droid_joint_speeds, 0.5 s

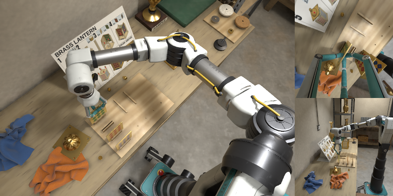R joints 70 25 -77 81 -107 93 60, 538 -32 929, -4 0 -100, -99 11 4, 0, tips 0 -8 198, 3 3 198, -4 3 198. Torso joints 448. Base. Camera 243 101 1808, 16 -34 -93, -80 -60 9

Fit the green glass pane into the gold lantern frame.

[0.07, 0.48, 0.11, 0.27, 0.16, 0.11, -0.19, 0.81, 0.000, 0.000, 0.000, 0.000, 0.000, 0.000, 0.000, 0.000, 0.000, 0.000, 0.000, 0.000, 0.000]
